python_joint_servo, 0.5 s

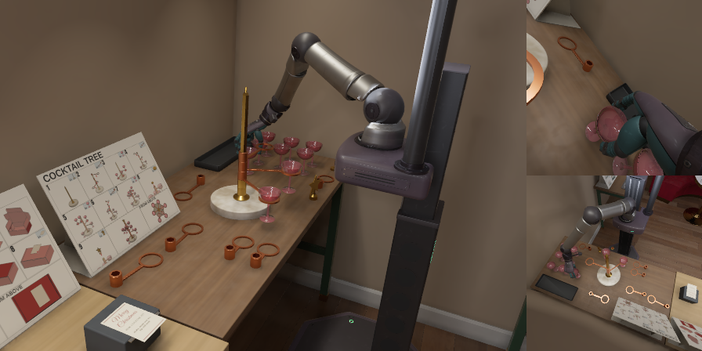R joints 24 70 -20 70 79 48 -113, 612 -268 98, 0 0 -100, 91 41 0, 69, tips 15 8 125, 23 95 127, 6 88 125, -10 42 57, -22 41 52. Torso joints 779. Base. Camera -151 1326 775, 37 -84 -41, -90 -42 6
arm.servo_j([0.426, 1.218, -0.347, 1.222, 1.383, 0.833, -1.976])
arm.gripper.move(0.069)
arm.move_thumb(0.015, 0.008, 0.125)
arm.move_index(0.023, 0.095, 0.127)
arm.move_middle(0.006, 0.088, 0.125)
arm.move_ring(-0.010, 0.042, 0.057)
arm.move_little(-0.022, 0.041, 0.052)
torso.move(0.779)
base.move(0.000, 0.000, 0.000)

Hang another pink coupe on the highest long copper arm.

arm.servo_j([0.413, 1.182, -0.364, 1.245, 1.375, 0.848, -1.961])
arm.gripper.move(0.054)
arm.move_thumb(0.015, 0.017, 0.125)
arm.move_index(0.023, 0.096, 0.127)
arm.move_middle(0.006, 0.079, 0.124)
arm.move_ring(-0.010, 0.043, 0.056)
arm.move_little(-0.022, 0.042, 0.051)
